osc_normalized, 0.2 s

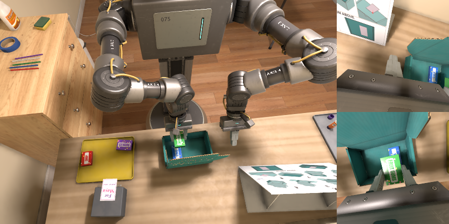R 463 -46 954, 31 1 -95, 4 -100 0, 45. L 517 181 981, 57 1 -82, 3 -100 0, 0. Base. Camera 793 -97 1775, -49 2 -87, 9 100 -3

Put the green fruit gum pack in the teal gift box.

[0.036, 0.293, -0.052, 0.000, 0.000, 0.000, 0.34, 0.000, 0.000, 0.000, 0.000, 0.000, 0.000, 1.00, 0.000, 0.000, 0.000]
